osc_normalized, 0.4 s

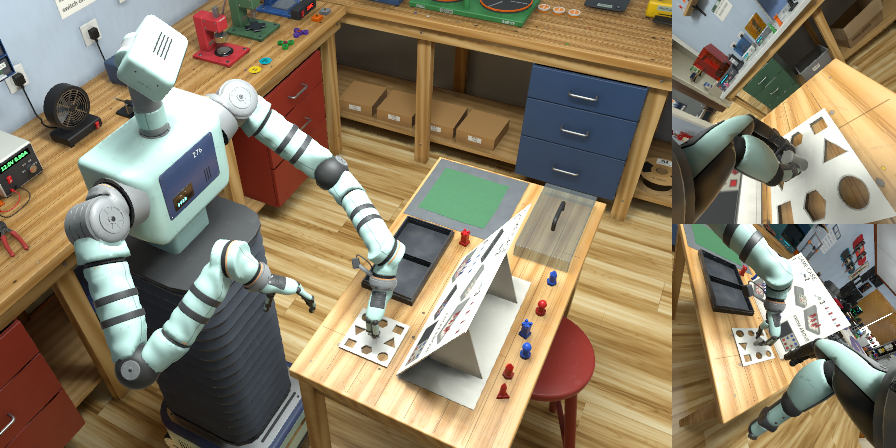R 381 -102 203, 0 0 -100, 87 50 0, 81, tips 13 -10 103, 18 89 104, 3 90 105. L 522 37 39, 0 0 -100, -26 96 0, 8, tips 12 -27 104, 18 -49 106, 3 -45 105. Base. Camera 975 -812 1320, -39 61 -69, 87 49 -6

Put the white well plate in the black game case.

[0.002, -0.003, -0.001, 0.000, 0.000, 0.000, -1.00, 0.000, 0.000, 0.000, 0.000, 0.000, 0.000, 0.000, 0.000, 0.000, 0.008, 0.241, 0.302, -0.018, -0.028, 0.450, 1.00, 0.002, 0.002, 0.000, 0.001, 0.006, -0.005, 0.000, 0.000, 0.000, 0.000, 0.000, 0.000]
